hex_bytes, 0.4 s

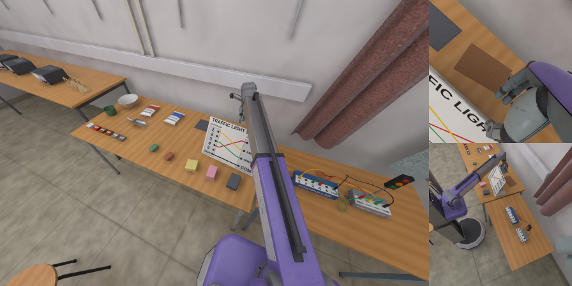R 174 605 733, -15 92 -37, 35 40 85, 35, tips 15 23 122, 21 73 123, 4 73 123, -12 73 120, -28 75 108. Base. Head 23 49. Camera 908, 0 75 66, 100 0 0

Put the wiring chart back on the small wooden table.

8498048188368218639EF800800800800800800800800800800800800800800800800800800800800
